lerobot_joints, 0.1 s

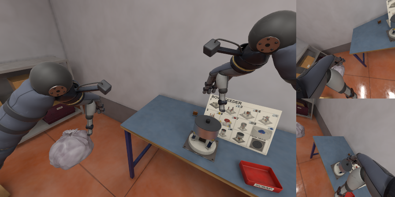R joints 96 47 -54 109 74 -108 53, 508 -214 513, 0 0 -100, 100 0 0, 96, tips 15 -12 123, 21 106 124, 4 106 125, -13 107 122, -28 104 102. L joints 73 40 -39 120 59 -115 55, 496 190 428, 0 0 -100, -100 0 0, 96, tips 15 12 123, 21 -106 124, 4 -106 125, -13 -107 122, -28 -104 102. Torso joints 799. Base. Head 0 29. Camera 140 2 717, 87 0 -49, 1 -100 0
{"right_j1.pos": 96.5, "right_j2.pos": 46.9, "right_j3.pos": -53.6, "right_j4.pos": 108.9, "right_j5.pos": 74.1, "right_j6.pos": -108.3, "right_j7.pos": 52.9, "right_grip.pos": 100, "right_thumb_x.pos": 14.9, "right_thumb_y.pos": -12.0, "right_thumb_z.pos": 123.1, "right_index_x.pos": 21.1, "right_index_y.pos": 105.6, "right_index_z.pos": 124.2, "right_middle_x.pos": 3.9, "right_middle_y.pos": 106.2, "right_middle_z.pos": 125.3, "right_ring_x.pos": -12.5, "right_ring_y.pos": 106.7, "right_ring_z.pos": 121.6, "right_little_x.pos": -28.2, "right_little_y.pos": 104.4, "right_little_z.pos": 102.2, "left_j1.pos": 72.9, "left_j2.pos": 40.0, "left_j3.pos": -38.9, "left_j4.pos": 120.3, "left_j5.pos": 58.8, "left_j6.pos": -115.1, "left_j7.pos": 54.9, "left_grip.pos": 100, "left_thumb_x.pos": 15.0, "left_thumb_y.pos": 12.0, "left_thumb_z.pos": 123.1, "left_index_x.pos": 21.1, "left_index_y.pos": -105.7, "left_index_z.pos": 124.2, "left_middle_x.pos": 4.0, "left_middle_y.pos": -106.2, "left_middle_z.pos": 125.3, "left_ring_x.pos": -12.5, "left_ring_y.pos": -106.9, "left_ring_z.pos": 121.5, "left_little_x.pos": -28.2, "left_little_y.pos": -104.4, "left_little_z.pos": 102.2, "t1.pos": 798.9, "forward.pos": 0.0, "left.pos": 0.0, "turn_left.pos": 0.0, "pan.pos": 0.3, "tilt.pos": 29.1}

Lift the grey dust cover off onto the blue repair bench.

{"right_j1.pos": 96.3, "right_j2.pos": 46.8, "right_j3.pos": -53.7, "right_j4.pos": 108.4, "right_j5.pos": 73.9, "right_j6.pos": -108.0, "right_j7.pos": 52.5, "right_grip.pos": 100, "right_thumb_x.pos": 14.9, "right_thumb_y.pos": -11.9, "right_thumb_z.pos": 123.1, "right_index_x.pos": 21.1, "right_index_y.pos": 105.6, "right_index_z.pos": 124.3, "right_middle_x.pos": 3.9, "right_middle_y.pos": 106.2, "right_middle_z.pos": 125.3, "right_ring_x.pos": -12.6, "right_ring_y.pos": 106.7, "right_ring_z.pos": 121.6, "right_little_x.pos": -28.2, "right_little_y.pos": 104.3, "right_little_z.pos": 102.2, "left_j1.pos": 73.0, "left_j2.pos": 39.7, "left_j3.pos": -39.3, "left_j4.pos": 119.8, "left_j5.pos": 58.5, "left_j6.pos": -115.0, "left_j7.pos": 54.7, "left_grip.pos": 100, "left_thumb_x.pos": 15.0, "left_thumb_y.pos": 12.0, "left_thumb_z.pos": 123.1, "left_index_x.pos": 21.1, "left_index_y.pos": -105.7, "left_index_z.pos": 124.2, "left_middle_x.pos": 4.0, "left_middle_y.pos": -106.2, "left_middle_z.pos": 125.3, "left_ring_x.pos": -12.5, "left_ring_y.pos": -106.9, "left_ring_z.pos": 121.5, "left_little_x.pos": -28.2, "left_little_y.pos": -104.4, "left_little_z.pos": 102.2, "t1.pos": 799.0, "forward.pos": 52.5, "left.pos": -2.3, "turn_left.pos": -5.3, "pan.pos": 0.3, "tilt.pos": 29.1}
